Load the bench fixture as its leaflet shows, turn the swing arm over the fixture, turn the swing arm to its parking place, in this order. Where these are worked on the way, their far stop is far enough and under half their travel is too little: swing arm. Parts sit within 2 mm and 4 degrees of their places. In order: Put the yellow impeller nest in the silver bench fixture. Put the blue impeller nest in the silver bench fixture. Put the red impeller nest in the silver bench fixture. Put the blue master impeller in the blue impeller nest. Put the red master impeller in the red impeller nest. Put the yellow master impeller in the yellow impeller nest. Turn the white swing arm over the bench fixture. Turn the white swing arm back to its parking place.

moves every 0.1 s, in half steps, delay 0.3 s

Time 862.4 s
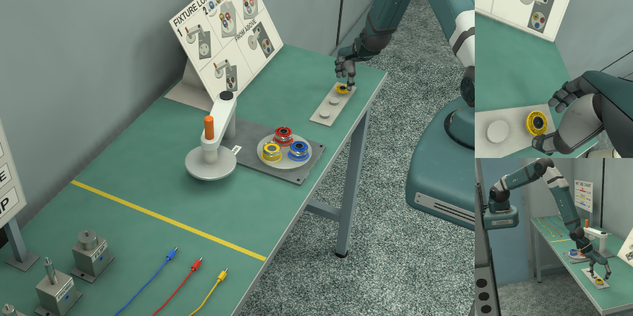C541 R578776644500600500474500597051t515514625i521580626m504580625e600646576

hold
hold
hold
Rt500505500i500495500m500495500
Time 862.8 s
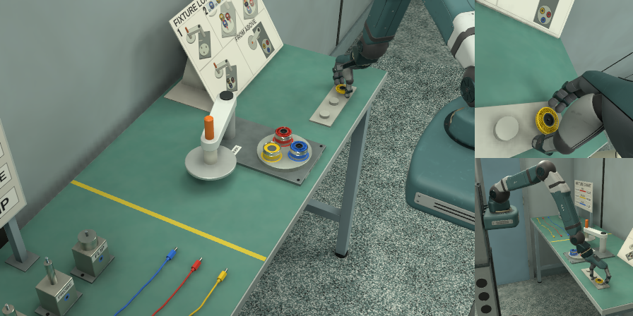C541 R577782644500600500474500596051t515514625i521580626m504580625e599651578

hold
Rt500505500i500495500m500495500
Rt500505500i500494500m500499500
Rt500505500i500494500
Rt500505500i500494500
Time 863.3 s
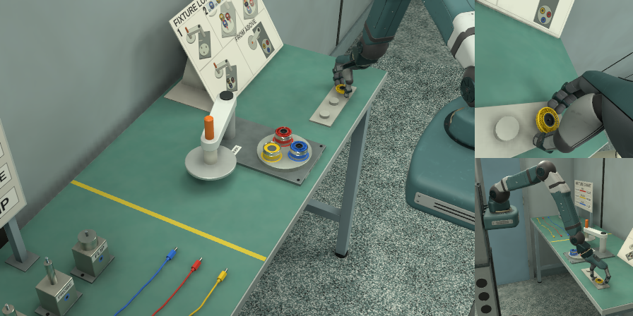C541 R577782644500600500474500596042t515518625i521575626m504576626e599651578

Rt500502499i500498499m500498499
Rt500505499i499496499m500496499
Rt501509498i499494498m500496499
hold
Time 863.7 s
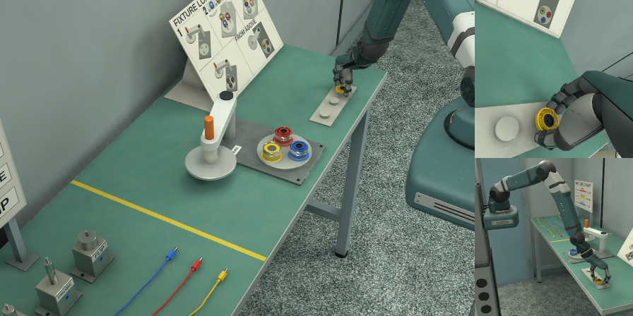C541 R577782644500600500474500596038t515521625i522571626m504576626e599651578

Rt501509498i500493498m500496499
hold
Ri500492499
R501498498
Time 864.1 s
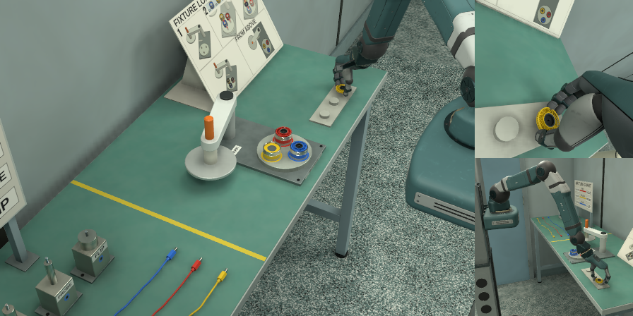C541 R577782644500600500474500596035t515523624i521572625m504574625e599651578

R501490498
R500478500
R498462499
R498452499
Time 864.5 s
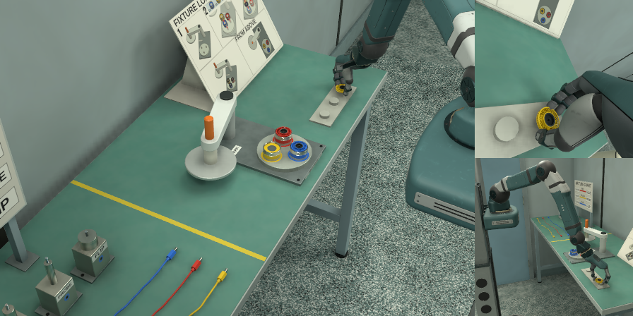C541 R577781644500600500474500596035t515523624i522572626m504574625e599651578

R501460498
R500480500
hold
hold
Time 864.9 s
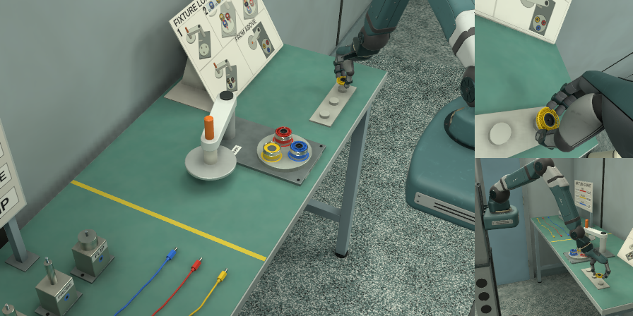C541 R577773644500600500474500596034t515523624i521572626m504572624e600645576

hold
R487496482500496500500
R473492461500492500500
R457488439500488500500
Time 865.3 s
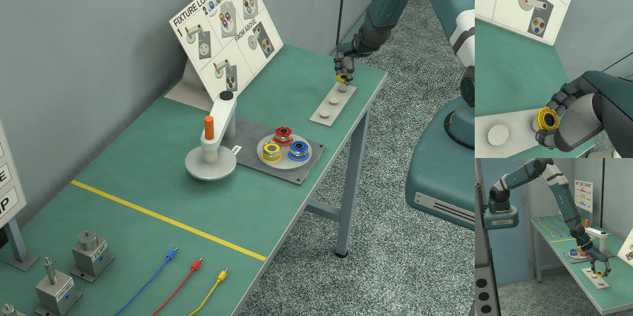C541 R577772644500600500474500596034t515523624i521572626m504572624e600643575

R446486421500484500500
R436486411500482500500
R432486409500480500500
R430490410500480500500
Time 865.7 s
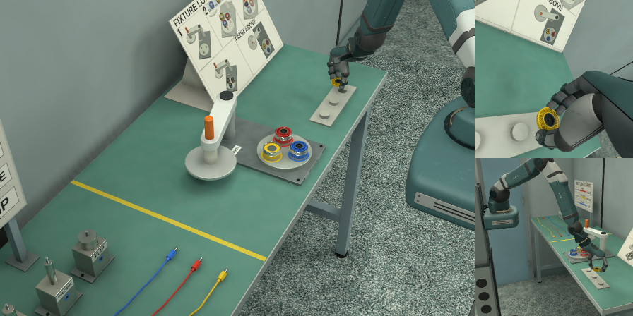C541 R570770634500600500467500594034t515523624i521572626m504572624e597639572

R429494411500478500500
R430498410498478499500
R430500405497478501500
R430500405497476501500
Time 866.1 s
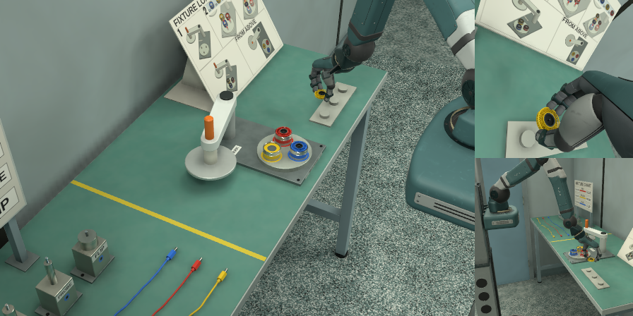C541 R557768615500600501453499588034t515523624i521572626m504572624e589633565

R431498408500476500500
R430498410500474500500
R430498410500474500500
R433500411500476500500
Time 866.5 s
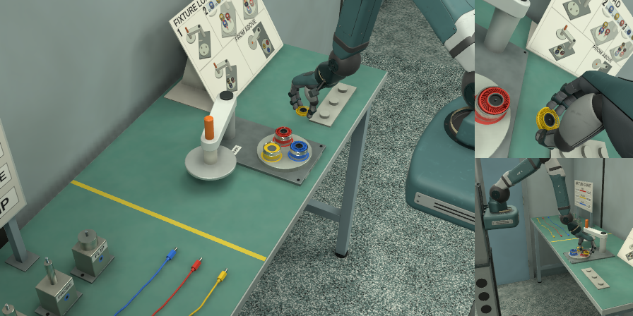C541 R541767594500600500437500578034t515523624i521572626m504572624e577630555

R438500416500476500500
R450500431498482499500
R464500448497488501500
R481500472499494502500
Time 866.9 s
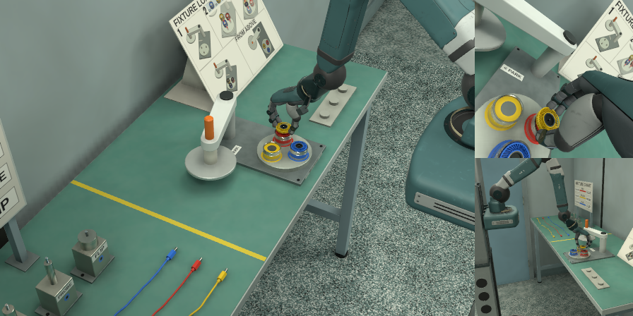C541 R529767578500600501425500566034t515523624i521572626m504572624e570629548

R492500489t502508499
hold
hold
R498512495500498500500
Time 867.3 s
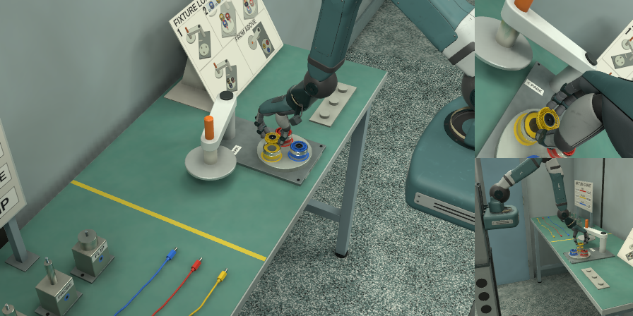C541 R523767569500600500420500560034t515523624i521572626m504572624e566629542

R499524493
R498526495
R498520499
hold
